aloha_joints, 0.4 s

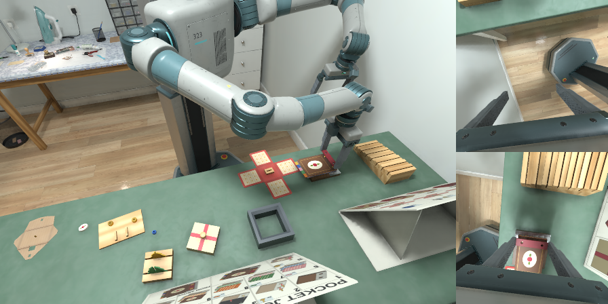R joints 81 -2 -93 69 -97 84 12, 630 120 56, 0 0 -100, 86 -50 0, 84. L joints 106 62 -119 120 97 -83 21, 446 375 112, -22 6 -97, -54 -84 8, 128. Torso joints 704. Base. Camera 804 -549 707, -52 46 -72, 70 71 -4
[1.847, 1.087, -2.084, 2.088, 1.700, -1.450, 0.360, 1.00, 1.421, -0.037, -1.624, 1.210, -1.695, 1.473, 0.214, 0.66, 0.704, 0.000, 0.000, 0.000]

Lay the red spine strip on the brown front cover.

[1.847, 1.087, -2.084, 2.088, 1.700, -1.450, 0.360, 1.00, 1.416, -0.039, -1.627, 1.200, -1.699, 1.467, 0.206, 0.61, 0.704, 0.000, 0.000, 0.000]
